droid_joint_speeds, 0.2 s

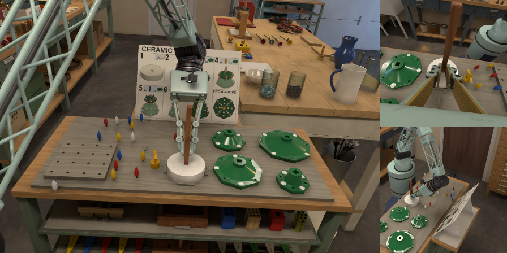R joints 32 37 101 -23 82 159, 448 -414 88, -70 -2 -71, -1 100 -1, 13. Torso joints 5. Camera -282 -390 613, 85 -3 -52, 0 -100 6

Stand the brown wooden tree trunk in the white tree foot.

[0.00, 0.00, 0.00, 0.00, 0.00, 0.00, 0.83, 0.000]
